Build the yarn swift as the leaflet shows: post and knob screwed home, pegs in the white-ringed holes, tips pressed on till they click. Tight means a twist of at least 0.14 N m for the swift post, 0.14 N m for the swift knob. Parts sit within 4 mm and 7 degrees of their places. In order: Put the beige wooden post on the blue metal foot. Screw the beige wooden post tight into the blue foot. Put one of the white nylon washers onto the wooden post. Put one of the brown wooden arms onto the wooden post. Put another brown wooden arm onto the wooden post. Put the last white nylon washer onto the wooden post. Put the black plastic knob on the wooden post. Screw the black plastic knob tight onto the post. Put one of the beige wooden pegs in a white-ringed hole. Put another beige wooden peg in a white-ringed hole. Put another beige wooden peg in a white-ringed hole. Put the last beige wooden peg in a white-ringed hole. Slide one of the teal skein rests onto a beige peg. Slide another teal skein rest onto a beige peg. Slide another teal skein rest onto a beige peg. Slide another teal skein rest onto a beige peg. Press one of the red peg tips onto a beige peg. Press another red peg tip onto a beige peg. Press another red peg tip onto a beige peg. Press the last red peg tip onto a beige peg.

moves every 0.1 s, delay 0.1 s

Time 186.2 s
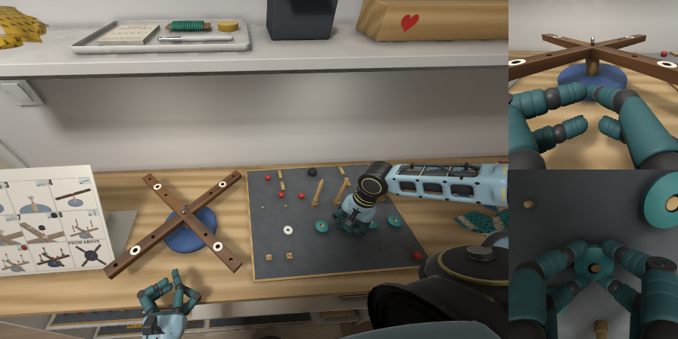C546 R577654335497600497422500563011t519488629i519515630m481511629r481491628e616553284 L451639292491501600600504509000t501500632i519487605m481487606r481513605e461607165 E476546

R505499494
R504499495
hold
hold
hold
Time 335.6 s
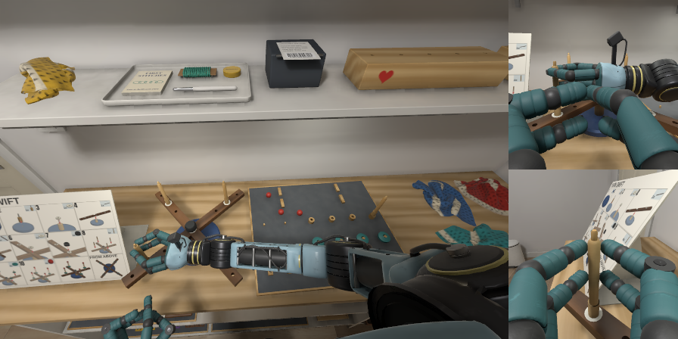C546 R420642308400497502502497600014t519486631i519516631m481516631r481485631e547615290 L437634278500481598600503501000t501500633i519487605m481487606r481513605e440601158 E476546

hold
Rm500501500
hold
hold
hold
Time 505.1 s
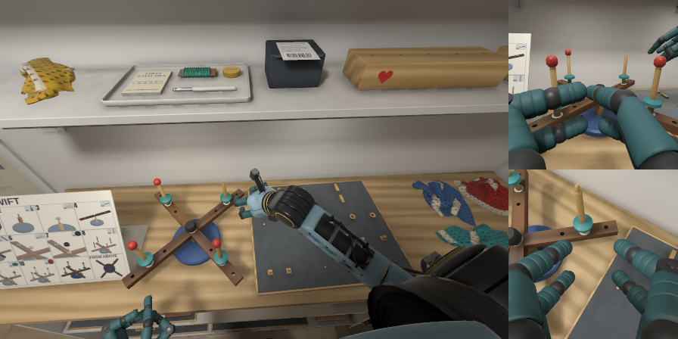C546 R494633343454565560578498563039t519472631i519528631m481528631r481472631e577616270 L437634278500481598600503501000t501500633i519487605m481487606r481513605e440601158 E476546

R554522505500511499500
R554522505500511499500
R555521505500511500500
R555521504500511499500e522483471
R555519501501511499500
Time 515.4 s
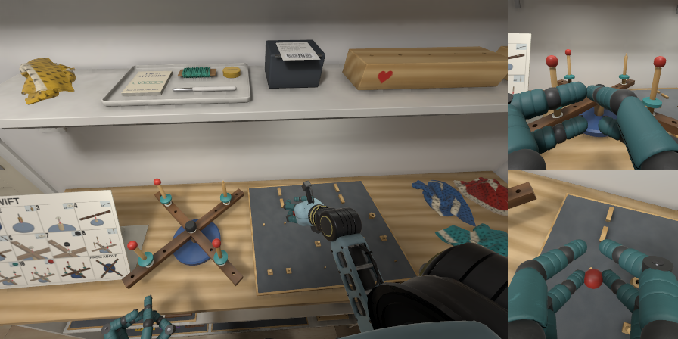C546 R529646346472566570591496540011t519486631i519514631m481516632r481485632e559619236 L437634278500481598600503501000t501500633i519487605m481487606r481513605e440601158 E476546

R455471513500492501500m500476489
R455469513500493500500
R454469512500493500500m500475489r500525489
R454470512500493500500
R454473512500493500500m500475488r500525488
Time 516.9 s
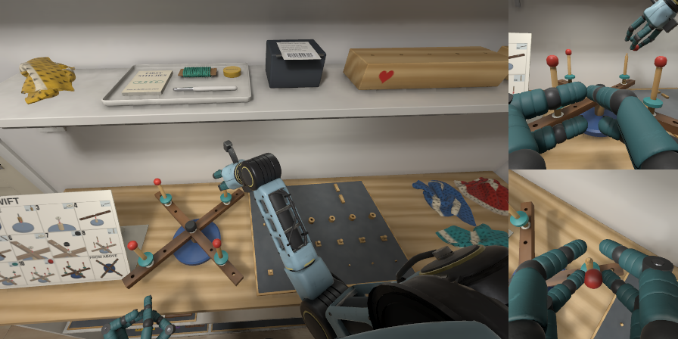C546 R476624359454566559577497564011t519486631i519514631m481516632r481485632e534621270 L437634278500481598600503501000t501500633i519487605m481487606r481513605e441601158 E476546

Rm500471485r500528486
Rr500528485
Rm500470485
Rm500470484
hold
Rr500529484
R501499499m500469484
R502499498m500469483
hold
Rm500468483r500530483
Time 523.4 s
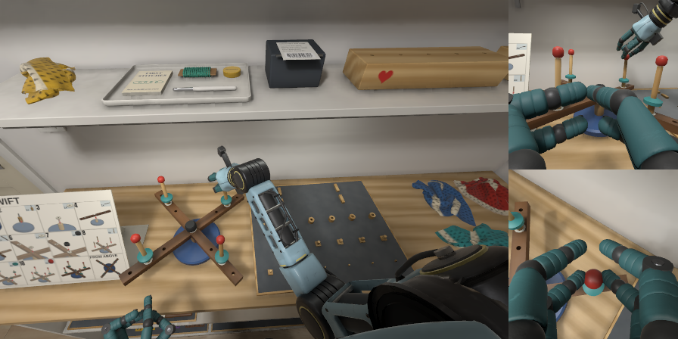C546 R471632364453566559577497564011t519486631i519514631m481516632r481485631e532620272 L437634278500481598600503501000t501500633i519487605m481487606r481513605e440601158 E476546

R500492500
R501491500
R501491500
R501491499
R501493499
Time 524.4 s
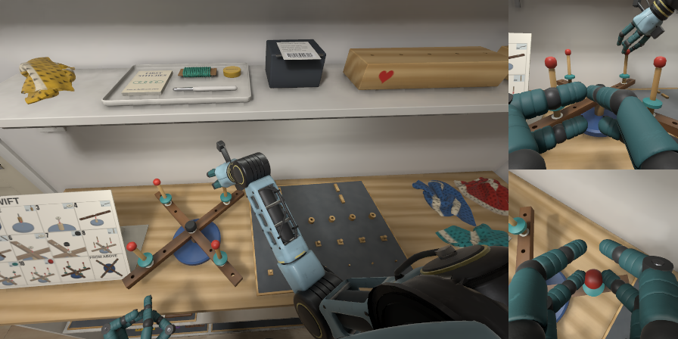C546 R471628363453566559577497564011t519486631i519514631m481515632r481485631e531619273 L437634278500481598600503501000t501500633i519487605m481487606r481513605e440601158 E476546

R500501500
R500502499
R501503499
hold
hold
hold
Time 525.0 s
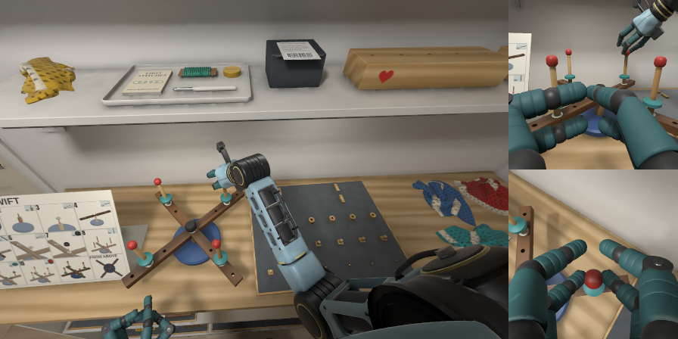C546 R471628363453566559577497564011t519486631i519514631m481515632r481485631e532619272 L437634278500481598600503501000t501500633i519487605m481487606r481513605e440601158 E476546

hold
Rt500488500i500512500m500474482r500525483
Rt500486500i500514500m500478485r500521486
Ri500513500m500481486r500519486
Rm500483488r500516489
Rt500498500m500485490r500514491
Rm500486492r500512493
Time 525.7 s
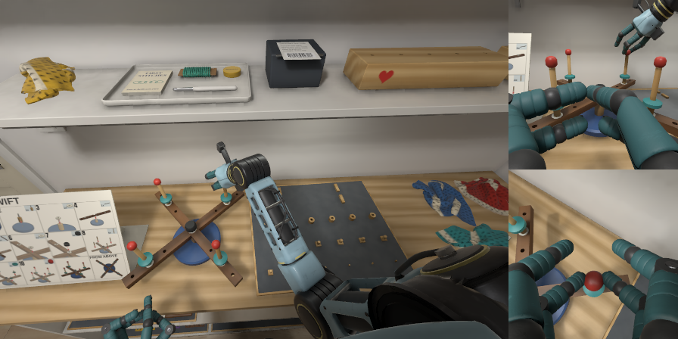C546 R471629363453566559577497564038t519473631i519527631m481516628r481485628e532619272 L437634278500481598600503501000t501500633i519487605m481487606r481513605e440601158 E476546

Rm500488494r500510495
Rm500490496r500508497
Rm500492497r500506498
Rm500494499r500504500
Rm500496500r500502501
Rm500498500r500500501
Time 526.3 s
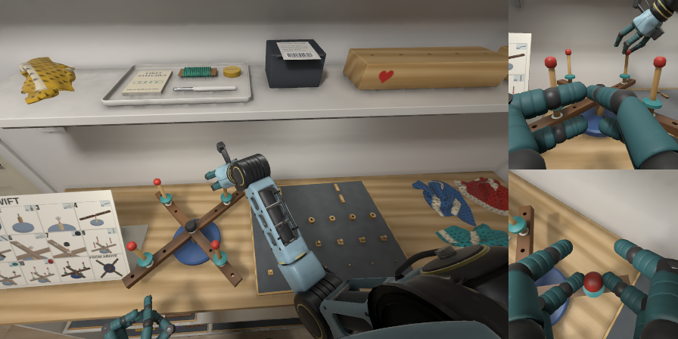C546 R471629363453566559577497564040t519472631i519528631m481517627r481484627e532619272 L437634278500481598600503501000t501500633i519487605m481487606r481513605e440601158 E476546

Rm500501501r500498502
Rm500503501r500497502
Rm500505502r500495502
Rm500507502r500493502
Rm500508502r500493501
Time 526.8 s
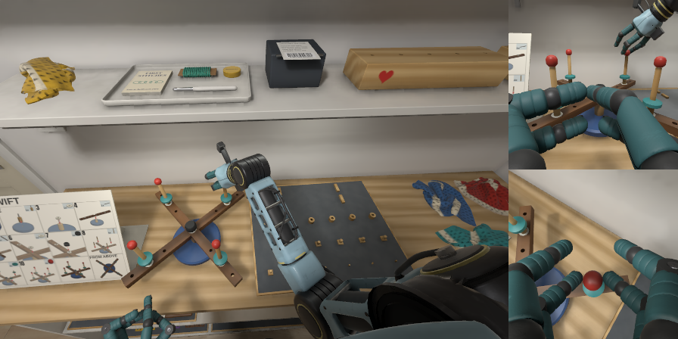C546 R471629363453566559577497564040t519472631i519528631m481518629r481480630e532619272 L437634278500481598600503501000t501500633i519487605m481487606r481513605e440601158 E476546

Ri500499500
Rt500492500i500507500m500512501r500489500
Rr500490500
Ri500507500
hold
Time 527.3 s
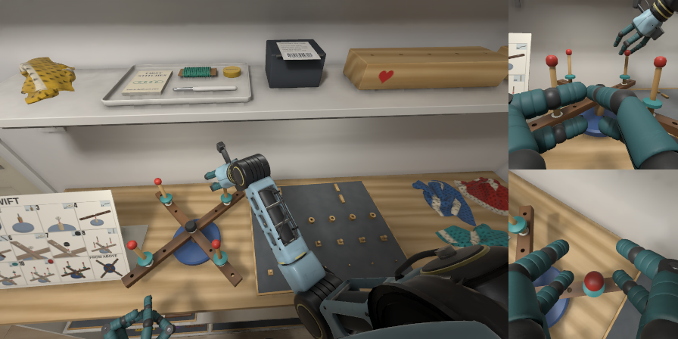C546 R471629363453566559577497564049t519467631i519532631m481531631r481468631e532619272 L437634278500481598600503501000t501500633i519487605m481487606r481513605e440601158 E476546

hold
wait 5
R502499497
R504497493
R509495487
R515492480
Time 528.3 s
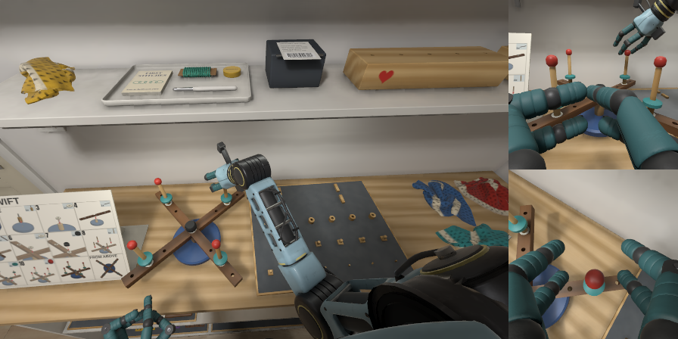C546 R472628362453566559577497564054t519465631i519535631m481535631r481465631e532620272 L437634278500481598600503501000t501500633i519487605m481487606r481513605e440601158 E476546

R524493478500501500500e516506483
R532496480500503500500
R541501485500505500500
R547506488499507500500
R551510491499508500500
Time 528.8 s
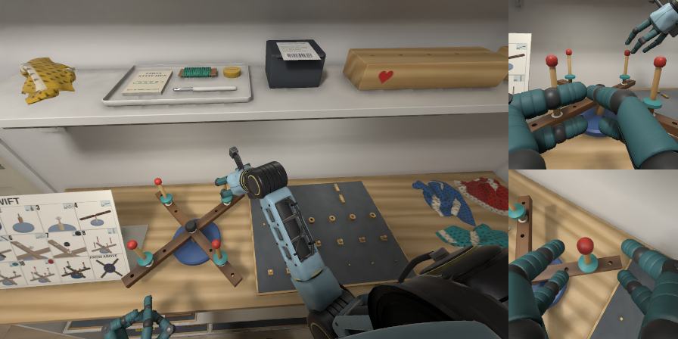C546 R481627356455565560578497562054t519465631i519535631m481535631r481465631e537622265 L437634278500481598600503501000t501500633i519487605m481487606r481513605e440601158 E476546

R553512492500508500500
R554513493500508500500
R553513493500508500500
R552514492500508500500
R551514492500508499500e525498474
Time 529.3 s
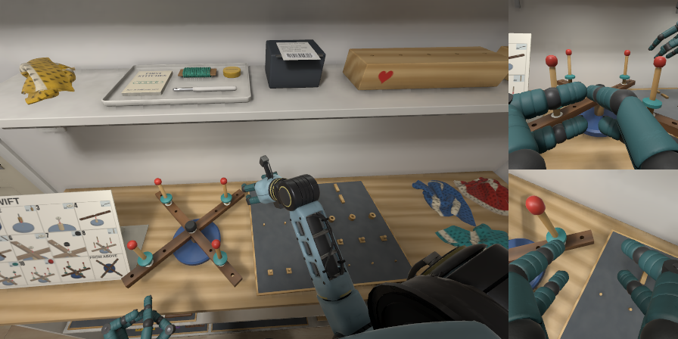C546 R502632353461565565585498553054t519465631i519535631m481535631r481465631e547623255 L437634278500481598600503501000t501500633i519487605m481487606r481513605e440601158 E476546

R550515492500508499500
R550516493500508499500
R549517493500508500500
R549517493500508500500
R547517493500508500500
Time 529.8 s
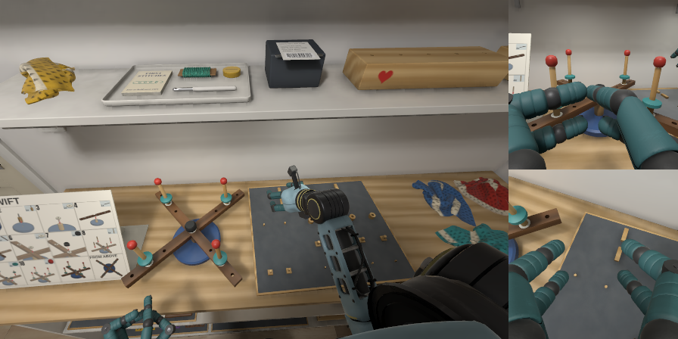C546 R522638350468565568590498544054t519465631i519535631m481535631r481465631e556622245 L437634278500481598600503501000t501500633i519487605m481487606r481513605e440601158 E476546

R543516493500507499500
R535514494500506499500
R526511496
R516507498
R509504499
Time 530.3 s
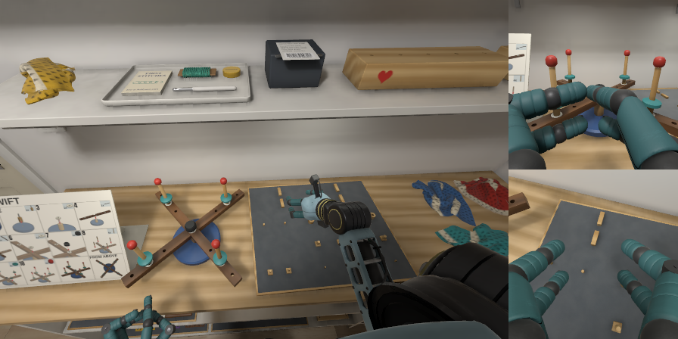C546 R536643348473566571593497537054t519465631i519535631m481535631r481465631e561620237 L437634278500481598600503501000t501500633i519487605m481487606r481513605e440601158 E476546

R504501499500501500500
hold
hold
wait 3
R499500501
hold
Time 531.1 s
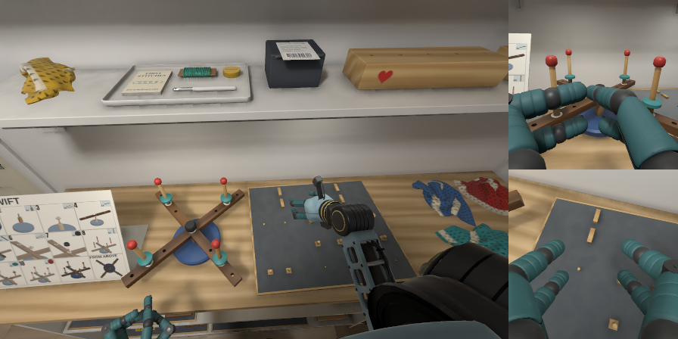C546 R538644347474566571593497536054t519465631i519535631m481535631r481465631e561619236 L437634278500481598600503501000t501500633i519487605m481487606r481513605e440601158 E476546

hold
R499500500
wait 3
Lt500501500i500500501r500500501
Lt503512504i500494510m500494509r500506510
Lt506532506i500477523m500477522r500523523
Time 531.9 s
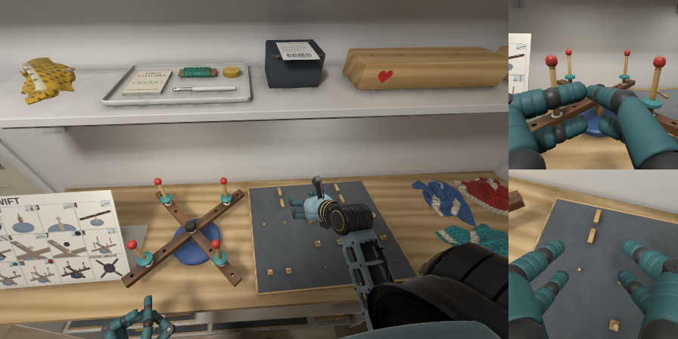C546 R537644348474566571593497536054t519465631i519535631m481535631r481465631e561619236 L437634278500481598600503501000t501500633i519487605m481487606r481513605e440601158 E476546

Lt513552502i500458525m500457525r500542525
Lt514553496i500456518m500456518r500544518
Li500469507m500469507r500531507
Lt506519494i500482500m500482500r500518500
Lt503508497i500491498m500491498r500509498
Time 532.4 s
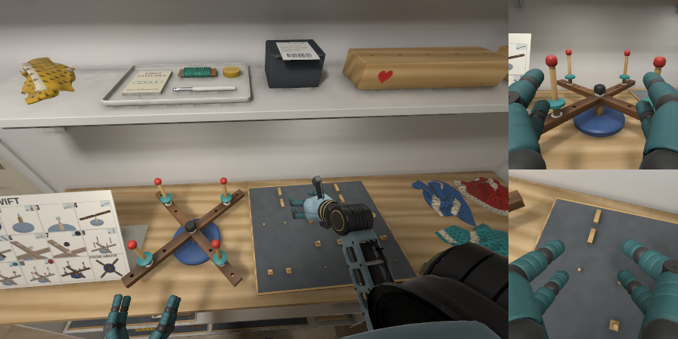C546 R537644348474566571593497536054t519465631i519535631m481535631r481465631e561619236 L437634278500481598600503501104t516561633i519441633m481441632r481559633e440601158 E476546

Lm500495499
Li500497499r500503499
hold
hold
hold
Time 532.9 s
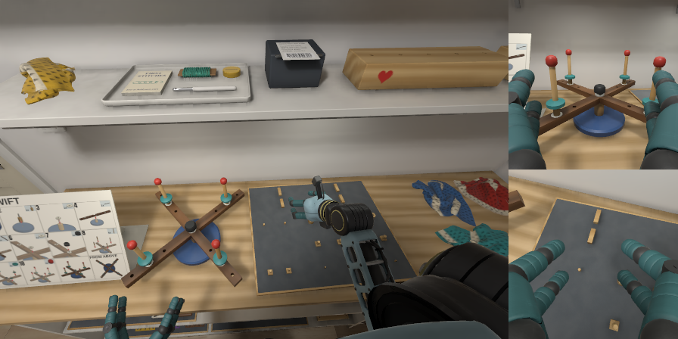C546 R537644348474566571593497536054t519465631i519535631m481535631r481465631e561619236 L437634278500481598600503501112t519566631i519434631m481434631r481566631e440601158 E476546

hold
hold
hold
hold
hold
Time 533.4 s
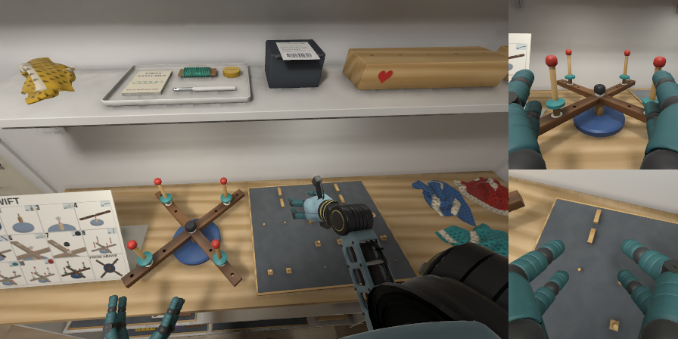C546 R537644348474566571593497536054t519465631i519535631m481535631r481465631e561619236 L437634278500481598600503501112t519566631i519434631m481434631r481566631e440601158 E476546

done
